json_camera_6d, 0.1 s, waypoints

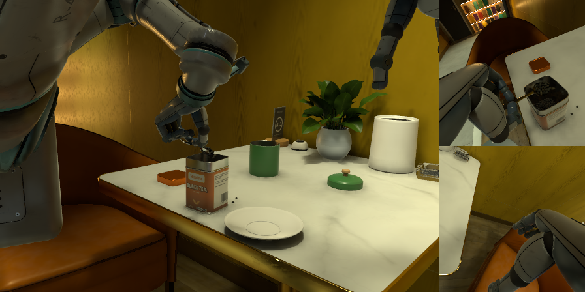R 233 -79 438, -1 98 21, 95 -5 30, 93, tips 15 -10 122, 21 103 119, 4 105 123, -13 105 119, -28 102 98. L -53 2 748, 18 86 48, 76 19 -62, 0, tips 18 -38 104, 20 -54 103, 7 -33 78, -8 -30 70, -18 -31 63. Camera 1058, 2 -98 -21
{"right": {"position": [0.233, -0.079, 0.438], "rotation": [-0.303, -0.203, 0.931, 0.953, -0.050, 0.299], "gripper": 0.093, "thumb": [0.015, -0.010, 0.122], "index": [0.021, 0.103, 0.119], "middle": [0.004, 0.105, 0.123], "ring": [-0.013, 0.105, 0.119], "little": [-0.028, 0.102, 0.098]}, "left": {"position": [-0.053, 0.002, 0.748], "rotation": [0.627, -0.476, 0.616, 0.759, 0.195, -0.622], "gripper": 0.000, "thumb": [0.018, -0.038, 0.104], "index": [0.020, -0.054, 0.103], "middle": [0.007, -0.033, 0.078], "ring": [-0.008, -0.030, 0.070], "little": [-0.018, -0.031, 0.063]}}

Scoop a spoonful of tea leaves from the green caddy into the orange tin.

{"right": {"position": [0.233, -0.079, 0.438], "rotation": [-0.303, -0.203, 0.931, 0.953, -0.050, 0.299], "gripper": 0.093, "thumb": [0.015, -0.010, 0.122], "index": [0.021, 0.103, 0.119], "middle": [0.004, 0.105, 0.123], "ring": [-0.013, 0.105, 0.119], "little": [-0.028, 0.101, 0.098]}, "left": {"position": [-0.053, -0.006, 0.751], "rotation": [0.720, -0.266, 0.642, 0.694, 0.261, -0.671], "gripper": 0.000, "thumb": [0.018, -0.042, 0.101], "index": [0.021, -0.052, 0.102], "middle": [0.007, -0.033, 0.077], "ring": [-0.008, -0.029, 0.069], "little": [-0.016, -0.031, 0.064]}}
